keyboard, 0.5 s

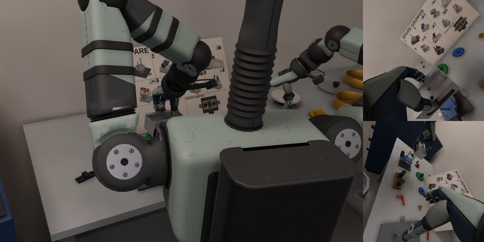R 314 502 991, 0 100 0, -98 0 21, 81, tips 13 -10 103, 18 89 104, 3 90 105, -11 90 102. L -12 498 874, 0 100 0, 52 0 -86, 53, tips 13 -6 105, 20 -72 105, 5 -72 105, -9 -36 46. Base. Camera 1520, 3 51 86, 100 -6 0

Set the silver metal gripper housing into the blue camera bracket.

R> a2 s1 L> a1 s1 x15 B -6 75 -5.6
